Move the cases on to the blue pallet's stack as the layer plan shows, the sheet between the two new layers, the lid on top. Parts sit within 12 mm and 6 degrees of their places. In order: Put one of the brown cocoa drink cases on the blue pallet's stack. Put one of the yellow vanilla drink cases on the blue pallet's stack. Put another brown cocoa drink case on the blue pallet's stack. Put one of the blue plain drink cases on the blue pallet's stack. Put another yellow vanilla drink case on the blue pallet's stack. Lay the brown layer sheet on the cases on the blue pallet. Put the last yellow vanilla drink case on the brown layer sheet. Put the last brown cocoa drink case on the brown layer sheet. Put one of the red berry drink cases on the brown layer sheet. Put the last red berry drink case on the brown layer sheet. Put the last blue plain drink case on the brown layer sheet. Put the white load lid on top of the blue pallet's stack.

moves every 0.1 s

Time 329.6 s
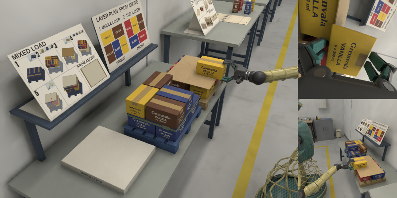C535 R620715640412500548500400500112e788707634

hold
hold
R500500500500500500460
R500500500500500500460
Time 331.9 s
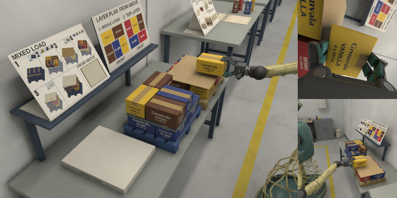C535 R618708638413504548497400501092e785703637

R476494466
R470495457e464531485
R468495454e460534481
R469496452e459532480
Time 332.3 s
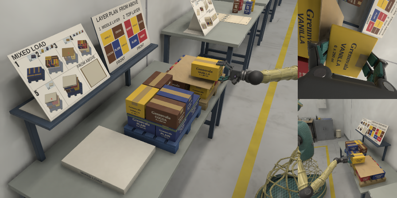C535 R606708621413504549496400501092e770714633

R470495454e459528479
R471495455502499505500e460526478
R470495455502498506500e460524477
R469496455e459522475
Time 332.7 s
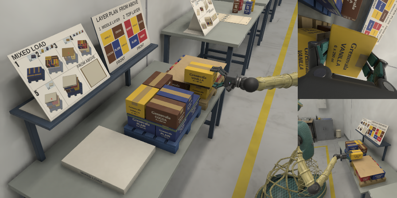C535 R593708602413502548498400501092e751724625

R469496454502499504500e457521473
R470498454e458520470
R472499454e461517470
R475501458e466514471
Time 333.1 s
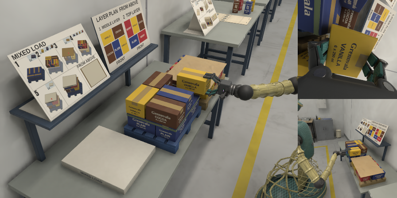C535 R579709583413502548498400501092e732732613

R478501462e471512473
R485503472e480509480
R492502483e490506487
R498500493
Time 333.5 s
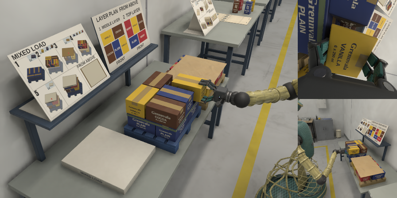C535 R572711571412502548498400501092e723736604

hold
hold
hold
R500496500503500505500
R500496499
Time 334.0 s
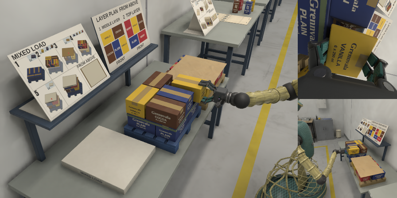C535 R572712570412501548499400501092e723736604

R500500497503501505500
R499503494503501505500
R499505494
R500504496
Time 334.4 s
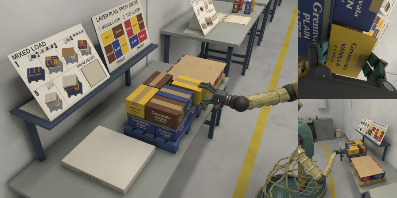C535 R571714568412499548501400499092e723737602

R501503499
R501501500
R501499500
R501500500501501501520
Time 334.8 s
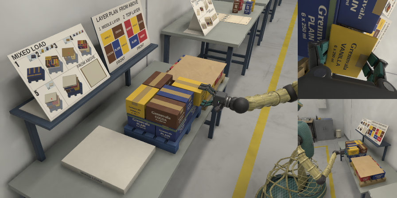C535 R571716568412499548501400500092e723738602

hold
R501500500502500501500
hold
hold
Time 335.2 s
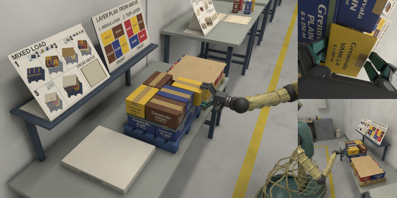C535 R572716568413499549501400499112e723738602

hold
hold
hold
hold
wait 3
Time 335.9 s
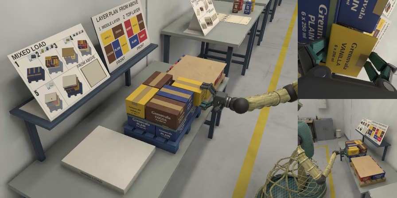C535 R572716568413498549501400499112e723738602

R508500496e506504497
R515501491e512506496
R521500488499500499500e513506497
R522499487497500496500e512504498
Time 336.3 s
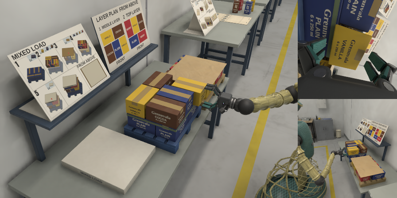C535 R579717565413500549499400500112e727740601

R516501490495500491500e505502499
R509503494493500487500e496499500
R504503497492500486500e492498500
R503502498492500488500
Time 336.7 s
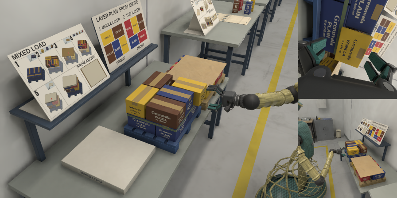C535 R582718562414521547482402510112e727740601

R502500498495500492500
R501500499
hold
R500500500500500500460
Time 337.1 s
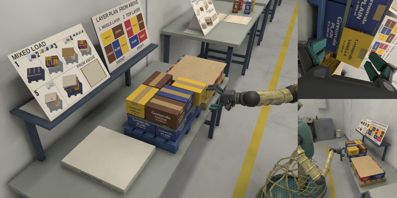C535 R583718562415526546477403513112e726739601

R500500499500500500460
R500500500500500500460
R500500500500500500460
R500500500500500500460
